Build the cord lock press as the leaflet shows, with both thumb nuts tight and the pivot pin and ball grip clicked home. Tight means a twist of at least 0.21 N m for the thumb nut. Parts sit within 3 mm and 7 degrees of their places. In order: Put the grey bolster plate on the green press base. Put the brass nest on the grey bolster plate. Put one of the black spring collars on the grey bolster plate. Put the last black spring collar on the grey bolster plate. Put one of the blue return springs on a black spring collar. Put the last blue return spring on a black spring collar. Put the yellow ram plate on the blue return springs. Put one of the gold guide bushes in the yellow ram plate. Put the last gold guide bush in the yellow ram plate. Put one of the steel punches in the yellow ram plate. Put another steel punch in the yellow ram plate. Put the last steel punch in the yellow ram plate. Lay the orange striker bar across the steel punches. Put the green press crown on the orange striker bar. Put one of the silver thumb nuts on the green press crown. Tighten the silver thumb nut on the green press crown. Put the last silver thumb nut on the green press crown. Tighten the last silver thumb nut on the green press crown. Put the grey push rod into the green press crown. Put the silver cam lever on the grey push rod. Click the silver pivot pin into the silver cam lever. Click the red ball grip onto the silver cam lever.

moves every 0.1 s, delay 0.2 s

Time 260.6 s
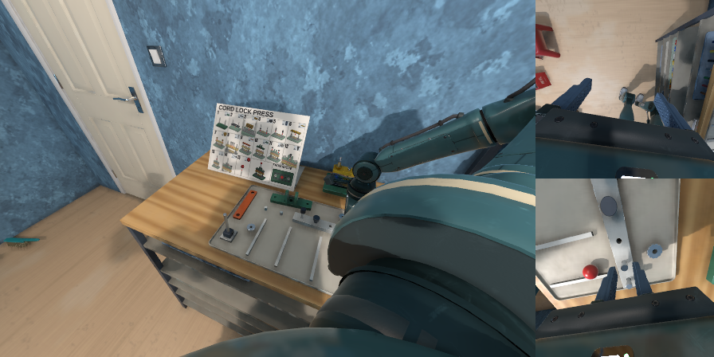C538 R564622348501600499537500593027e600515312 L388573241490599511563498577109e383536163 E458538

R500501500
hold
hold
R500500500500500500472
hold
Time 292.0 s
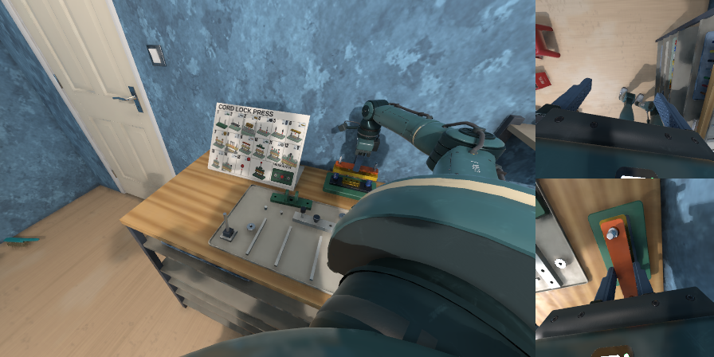C538 R587605404501600499537500593035e590546329 L388573241490599511563498577109e383535163 E458538

hold
hold
R500495499
R500490499
R499484499
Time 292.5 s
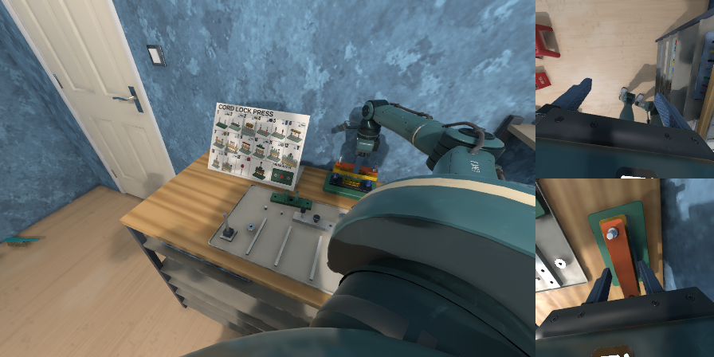C538 R587605403501600499537500593047e590546329 L388573241490599511563498577109e383535163 E458538

R498481498500500500505
R492484491501500500500
R485491483
R478497474500500500497
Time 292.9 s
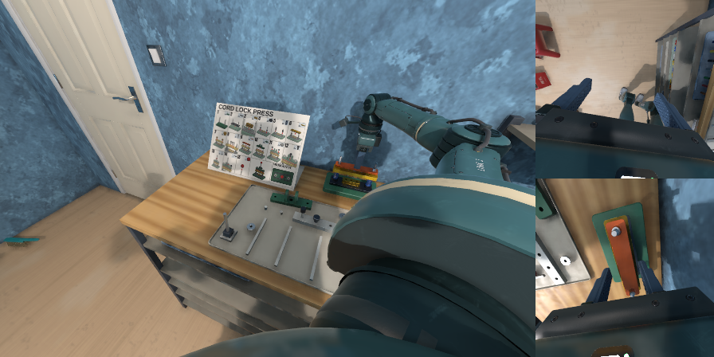C538 R586598403501600500537500593052e593541327 L388573241490599511563498577109e383535163 E458538

R473500469
R469503468499500501500
R466505472499499501500
R462506483
